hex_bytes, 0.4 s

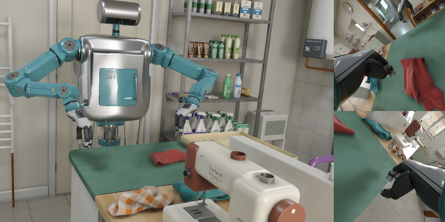R -305 460 1367, 0 100 0, 67 0 -74, 36, tips 15 21 124, 21 72 126, 4 72 126. L 90 427 1523, -6 98 -16, 49 17 86, 0, tips 14 -57 119, 21 -44 123, 4 -48 124. Base. Camera 1417, 2 21 98, 100 -7 0

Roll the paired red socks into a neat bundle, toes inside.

800800800800800800A1A80080080080080080080080080095B9CA7DD687868B50FFF7F985683880A7BC8317F77E281E800800800
